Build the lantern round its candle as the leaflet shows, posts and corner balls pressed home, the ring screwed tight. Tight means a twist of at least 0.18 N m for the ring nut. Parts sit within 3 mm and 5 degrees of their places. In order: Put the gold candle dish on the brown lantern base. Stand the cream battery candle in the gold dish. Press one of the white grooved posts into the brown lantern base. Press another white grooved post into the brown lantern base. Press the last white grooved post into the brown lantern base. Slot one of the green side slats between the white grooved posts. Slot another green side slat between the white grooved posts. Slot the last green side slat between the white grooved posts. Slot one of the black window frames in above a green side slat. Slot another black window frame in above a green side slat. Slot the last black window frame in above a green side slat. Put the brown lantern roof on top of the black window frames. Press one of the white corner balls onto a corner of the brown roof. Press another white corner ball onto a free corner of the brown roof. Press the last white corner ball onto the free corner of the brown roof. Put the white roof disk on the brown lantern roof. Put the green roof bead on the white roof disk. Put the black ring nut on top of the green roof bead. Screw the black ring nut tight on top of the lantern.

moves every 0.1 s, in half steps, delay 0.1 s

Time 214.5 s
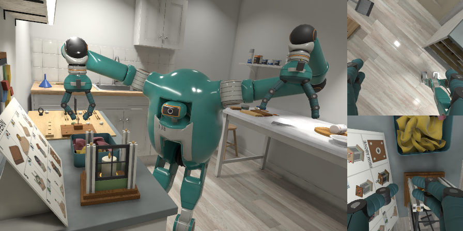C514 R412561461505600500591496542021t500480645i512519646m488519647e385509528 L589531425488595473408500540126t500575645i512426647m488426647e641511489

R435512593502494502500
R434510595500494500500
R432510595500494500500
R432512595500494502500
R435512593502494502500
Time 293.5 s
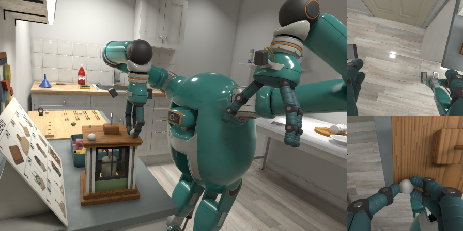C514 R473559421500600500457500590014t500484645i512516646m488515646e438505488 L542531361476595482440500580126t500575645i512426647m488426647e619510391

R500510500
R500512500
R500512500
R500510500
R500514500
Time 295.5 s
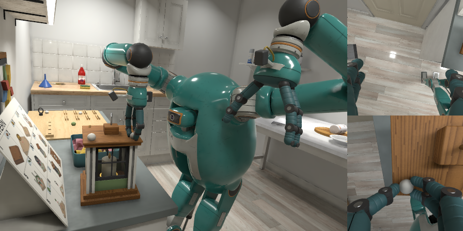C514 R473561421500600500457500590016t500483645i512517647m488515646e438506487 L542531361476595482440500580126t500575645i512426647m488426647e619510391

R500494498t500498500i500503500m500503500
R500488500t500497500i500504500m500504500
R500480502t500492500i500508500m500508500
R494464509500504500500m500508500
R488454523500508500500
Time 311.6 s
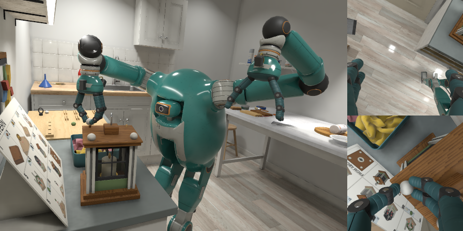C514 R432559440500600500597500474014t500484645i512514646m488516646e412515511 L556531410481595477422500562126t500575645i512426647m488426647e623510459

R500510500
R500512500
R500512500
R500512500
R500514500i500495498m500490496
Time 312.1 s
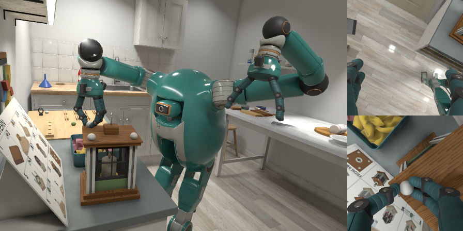C514 R432561440500600499597499474014t500484645i512514646m488516646e411516511 L556531410481595477422500562126t500575645i512426647m488426647e623510459

R498516500502500502500
R500500500500500500500
R500500500500500500500
hold
hold
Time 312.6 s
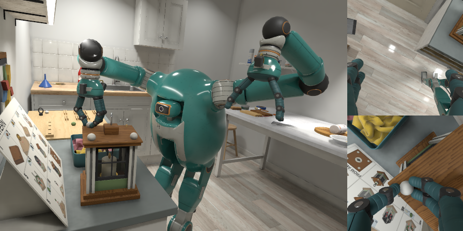C514 R432561440500600499597499474013t500484645i512514646m488516646e411516511 L556531410481595477422500562126t500575645i512426647m488426647e623510459

hold
hold
R500500500502500500500
R500498500
hold
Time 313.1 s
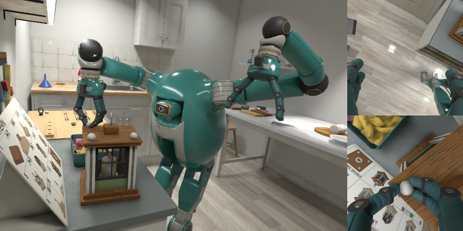C514 R432561440500600500597500474014t500484645i512514646m488516646e412516511 L556531410481595477422500562126t500575645i512426647m488426647e623510459

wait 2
R500498500t500505498i500498499m500495498
R500496500t500500499i500499500m500499500
Rt500498500i500502500m500501500
R500494500t500497500i500503500m500503500
R500488500t500496500i500504500m500504500
R498480502t500492500i500509500m500508500
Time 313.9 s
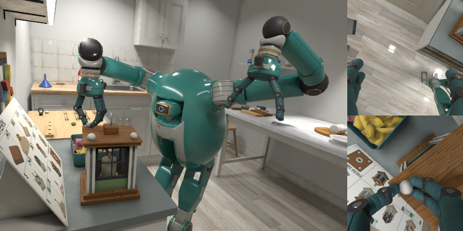C514 R432559440500600500597500474020t500481645i512517646m488519646e412515511 L556531410481595477422500562126t500575645i512426647m488426647e623510459

R492466510t500493500m500506500
R482458522i500507500
R464470546500498500500t500497500
R447490570500496500500
R433510585
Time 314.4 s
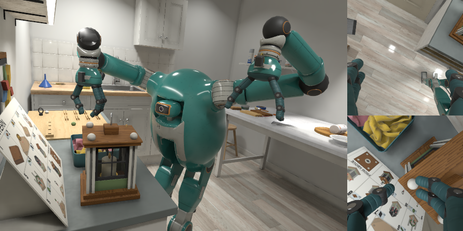C514 R426552447500600500597500475034t500474645i512525646m488525646e404511519 L556531410481595477422500562126t500575645i512426647m488426647e623510459

R430522590502498500500
R428532590502496500500
R428534590
R430536588500496500500
R430536588
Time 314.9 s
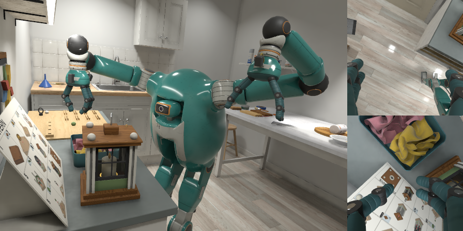C514 R407559472500600499598500478035t500473645i512525646m488525646e388516546 L556531410481595477422500562126t500575645i512426647m488426647e623510459

R430538588502498500500
R430538588502496500500
R430538588
R430536588500496500500
R430536590
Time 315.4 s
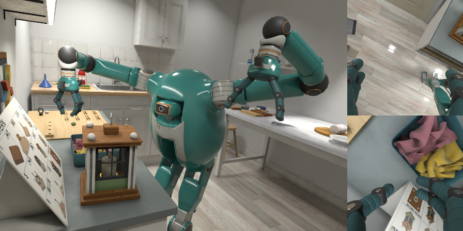C514 R388569496500600500598500481035t500473645i512525646m488525646e384520573 L556531410481595477422500562126t500575645i512426647m488426647e623510459

R430536590502498500500
R430536590502498500500
R430536590500496500500
R430536588
R432536587500496500500
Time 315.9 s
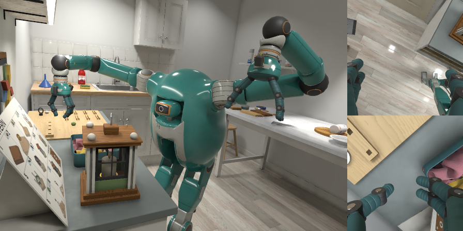C514 R369579521500600500599500484035t500473645i512525646m488525646e387519595 L556531410481595477422500562126t500575645i512426647m488426647e623510459

R432538587
R432538587500498502500
R430536586500498502500
R433532581500496500500
R443528571
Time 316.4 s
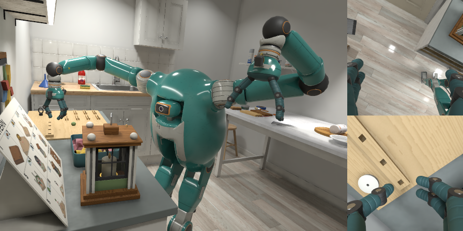C514 R350589544500600500599500487035t500473645i512525646m488525646e392518605 L556531410481595477422500562126t500575645i512426647m488426647e623510459

R456522556500498502500
R471514537
R484508520
R494504509
hold
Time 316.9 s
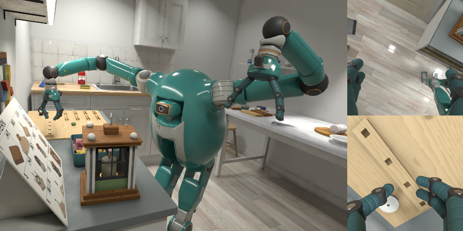C514 R341594556500600500599500489035t500473645i512525646m488525646e393518607 L556531410481595477422500562126t500575645i512426647m488426647e623510459

hold
hold
B499499500
B498495500
B496490500
B493485500
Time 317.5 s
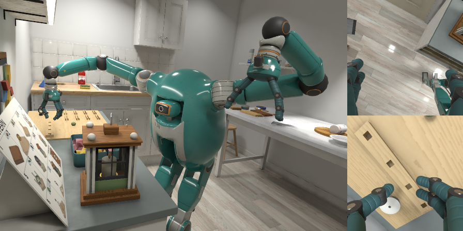C514 R340594557500600500599500488035t500473645i512525646m488525646e392518609 L555531412481595477422500562126t500575645i512426647m488426647e622510461

B490480500
B488475499
B486472499
B485469500
B484467500
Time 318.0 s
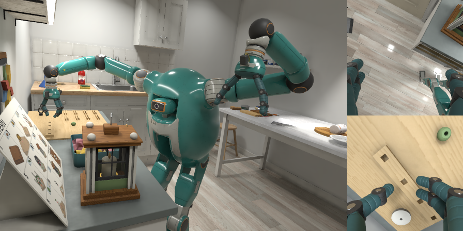C514 R332594574500600500599500488035t500473645i512525646m488525646e385518623 L547531428481595477422500562126t500575645i512426647m488426647e615510474

B483465499
B482464499
B483464500
B483464500
B484466499
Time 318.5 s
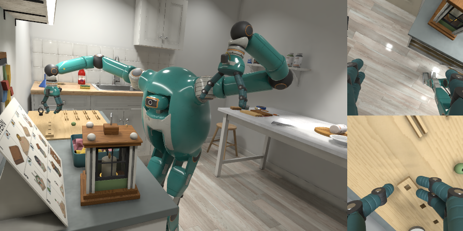C514 R324594592500600500599500488035t500473645i512525646m488525646e376518643 L538531446481595477422500562126t500575645i512426647m488426647e606510494

B484468499
B486471500
B488475500
B490479499
B492483499
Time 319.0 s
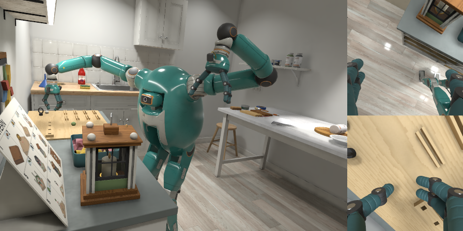C514 R316594608500600500599500488035t500473645i512525646m488525646e369518658 L531531461481595477422500563126t500575645i512426647m488426647e598510509

B494488500
B496493500
hold
hold
hold
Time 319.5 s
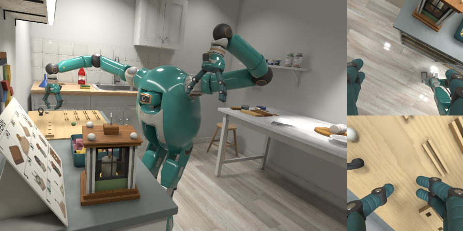C514 R315594611500600500599500488035t500473645i512525646m488525646e367518662 L529531464481595477422500563126t500575645i512426647m488426647e596510512

hold
hold
hold
hold
R493498507
